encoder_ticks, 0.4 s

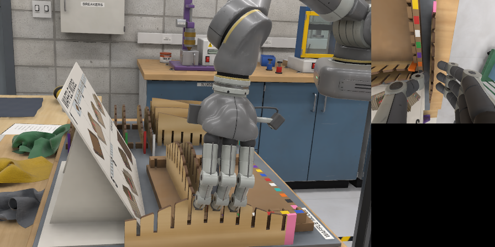R joints -45 64 42 66 -64 68 -42, 359 668 114, 6 11 -99, -38 92 8, 16, tips 0 -20 176, 30 18 178, 0 18 178, -30 19 178. Torso joints 863. Base. Camera 275 1353 428, 19 -94 -27, -98 -21 5
1540,2775,2523,2801,1321,2819,1573,16,0,-20,176,30,18,178,0,18,178,-30,19,178,863,0,0,2048

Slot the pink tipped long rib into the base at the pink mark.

1540,2775,2523,2800,1321,2819,1573,3,0,-13,176,30,11,178,0,11,178,-30,11,178,863,0,0,2048
